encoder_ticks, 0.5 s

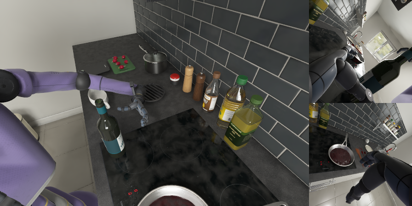R joints 123 9 -84 103 -96 97 -87, 413 30 359, 0 0 -100, 100 0 0, 83, tips 17 -11 104, 26 92 107, 7 92 107. L joints 15 62 -16 61 157 -88 -15, 402 442 125, -29 -96 0, -96 29 1, 83, tips 17 31 90, 26 -113 92, 7 -113 92. Torso joints 397. Camera 689 54 629, -29 68 -68, 94 35 -4
3450,2153,1097,3214,953,3147,1053,83,17,-11,104,26,92,107,7,92,107,2222,2750,1863,2747,3830,1045,1876,83,17,31,90,26,-113,92,7,-113,92,397

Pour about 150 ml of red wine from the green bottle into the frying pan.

3451,2153,1097,3214,953,3147,1053,83,17,-11,104,26,92,107,7,92,107,2127,2728,1951,2852,3798,1107,1895,83,17,27,94,26,-107,97,7,-107,97,397
